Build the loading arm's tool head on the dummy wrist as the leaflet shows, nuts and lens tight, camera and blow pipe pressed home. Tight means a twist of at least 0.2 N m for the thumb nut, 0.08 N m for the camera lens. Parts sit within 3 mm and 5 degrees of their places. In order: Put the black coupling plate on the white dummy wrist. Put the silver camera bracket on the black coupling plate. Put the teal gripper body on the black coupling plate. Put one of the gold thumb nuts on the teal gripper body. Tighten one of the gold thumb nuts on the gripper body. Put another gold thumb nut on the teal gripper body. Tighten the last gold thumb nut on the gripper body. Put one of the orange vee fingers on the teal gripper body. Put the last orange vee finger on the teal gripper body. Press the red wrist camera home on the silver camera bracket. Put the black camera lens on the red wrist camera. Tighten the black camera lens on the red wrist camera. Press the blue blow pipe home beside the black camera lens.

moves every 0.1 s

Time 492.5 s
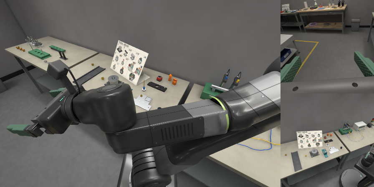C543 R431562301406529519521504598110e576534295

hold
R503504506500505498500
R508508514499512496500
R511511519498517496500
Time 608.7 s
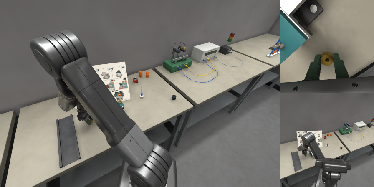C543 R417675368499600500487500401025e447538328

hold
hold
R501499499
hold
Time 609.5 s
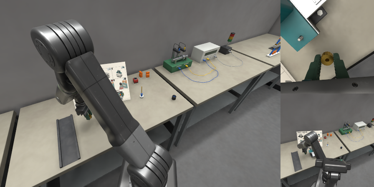C543 R419660369499600500490500400025e454531324

R514453507500496500500
R522461513500496500500
R528476516500496500500
R529494516500496500500
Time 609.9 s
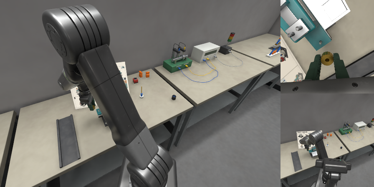C543 R428647375499600500497500400025e466523320

R522508512
R511515506
R503513501
R501506499
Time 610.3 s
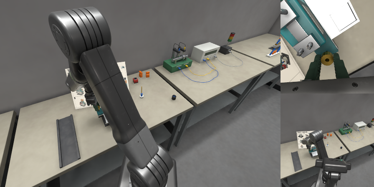C543 R432652377499600500498500400025e466525324

hold
hold
R501501499
R500503499500501500500
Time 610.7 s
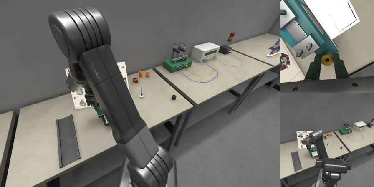C543 R432653377499600500498500400025e466525324

R500503499
R501502499
R501502499
R501502499
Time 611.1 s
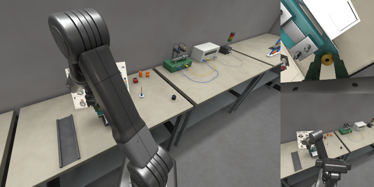C543 R432654377499600500497500400025e465526325

R501503500
R501504499
R501505499
R501503499
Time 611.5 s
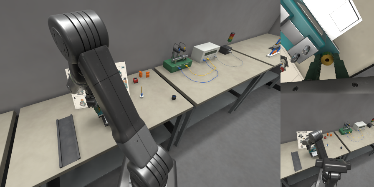C543 R432656377499600500497500400025e464526326

R501501499
hold
hold
R501501499500522500500
R501501499500545500500
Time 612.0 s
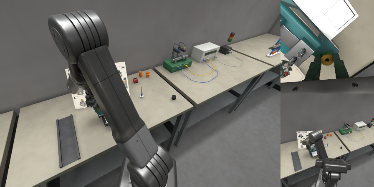C543 R432656377499600500476500403025e464526326

R502501499500554500500
R502501499499555500500
R502501499499556500500
R502501499500556500500
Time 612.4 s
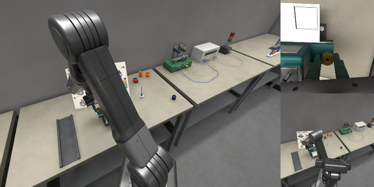C543 R432656377500600500413500450025e464527326

R502501499500555500500
R502501498500555500500
R502501498500556501500
R502501498500556501500
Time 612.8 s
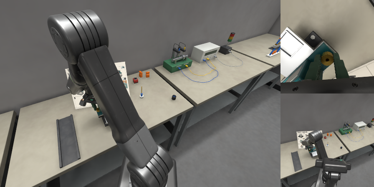C543 R432656377500600501404499529025e464526325

R501501498499555500500
R501501499499555500500
R501501499500556501500
R501501499500556500500
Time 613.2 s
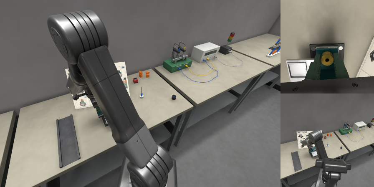C543 R432656377500600501455500589025e464527326

R501501499500555500500
R501501499500555501500
R501501499500556501500
R501501499500552500500
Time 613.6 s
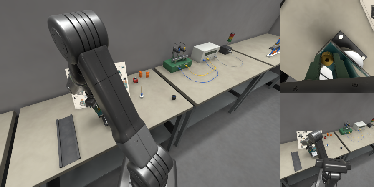C543 R432656377500600500533500594025e464527326

R501501499500533500500
R501501499500513500500
hold
hold
R501500499500500500510
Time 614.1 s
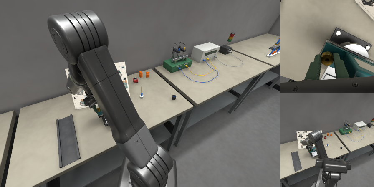C543 R432656377500600500551500586025e464527326

R501499499500496500507
R501499499500477500500
R501499499500456500500
R501499499500446500500
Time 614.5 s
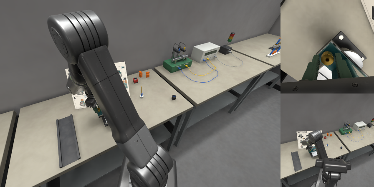C543 R432656377500600500510500600032e464527326

R501499499500444500500
R501499499500443500500
R501500500500443500500
R501500500500444500500
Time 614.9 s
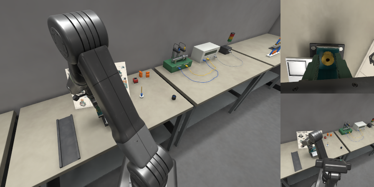C543 R432656377500600500433500574032e464526326

R501499500500444500500
R501499499500444500500
R501499499500444500500
R501500500500444500500
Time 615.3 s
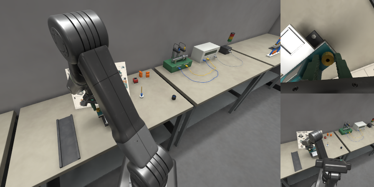C543 R432656377500600500400500500032e464526326

R501499500500443500500
R500499500500443500500
R500499499500444500500
R501500499500444500500
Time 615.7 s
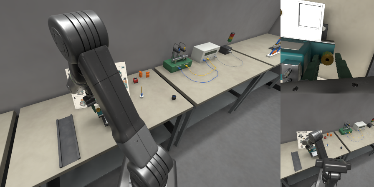C543 R432656377500600500433500426032e464527326

R501500499501444500500
R501500500501444500500
R501499499500443500500
R501499499500443500500
